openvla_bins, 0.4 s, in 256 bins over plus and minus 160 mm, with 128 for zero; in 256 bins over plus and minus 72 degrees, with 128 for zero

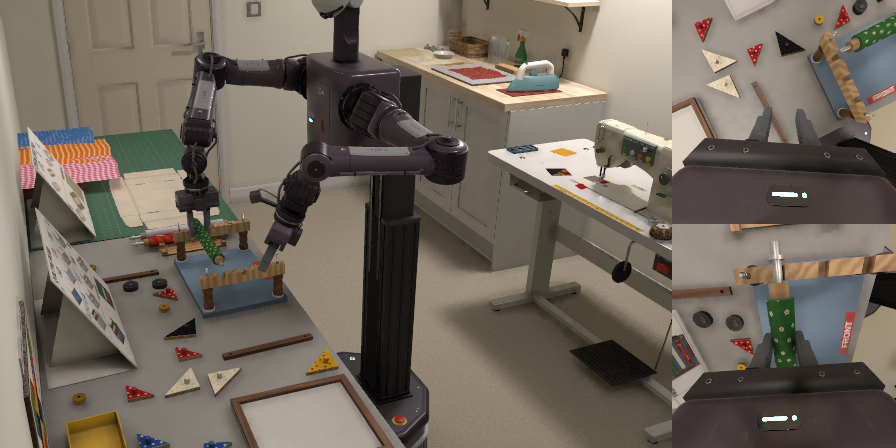R -380 19 2043, -1 91 41, 91 -16 38, 31. L -165 89 1714, -43 80 42, 13 -40 91, 34. Base. Camera 997, 1 -91 -41

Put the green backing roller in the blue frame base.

129 129 128 128 128 128 0 128 128 128 128 128 128 78 128 128 128
